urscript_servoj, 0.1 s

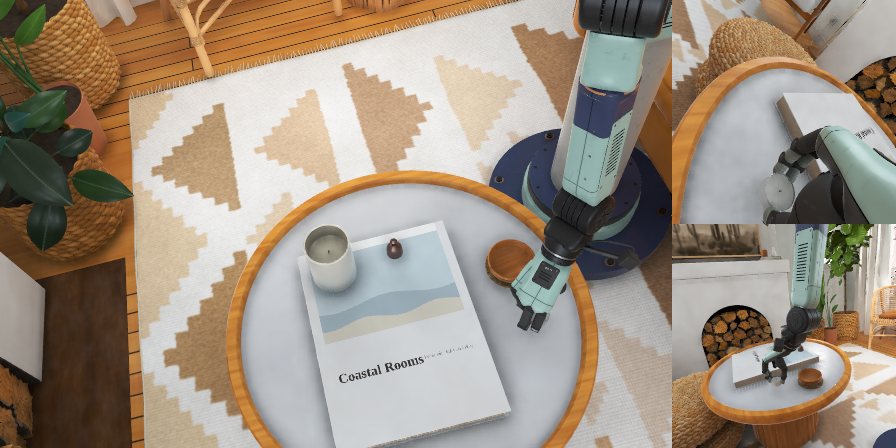R joints -52 83 5 88 24 -30 -14, 340 450 448, 1 0 -100, 77 64 0, 32, tips 15 23 124, 24 70 126, 6 70 125, -10 43 56, -22 42 51. Camera 661 868 1581, 0 -53 -85, -97 21 -13
servoj([-0.9101, 1.4452, 0.0883, 1.5383, 0.4257, -0.5280, -0.2469])
rq_move(171)
set_thumb([0.015, 0.023, 0.124])
set_index([0.024, 0.070, 0.126])
set_middle([0.006, 0.070, 0.125])
set_ring([-0.010, 0.043, 0.056])
set_little([-0.022, 0.042, 0.051])

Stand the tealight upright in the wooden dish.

servoj([-0.8579, 1.3988, 0.1013, 1.6377, 0.3583, -0.5729, -0.2230])
rq_move(211)
set_thumb([0.016, 0.033, 0.122])
set_index([0.023, 0.063, 0.124])
set_middle([0.006, 0.065, 0.124])
set_ring([-0.010, 0.044, 0.055])
set_little([-0.021, 0.042, 0.051])
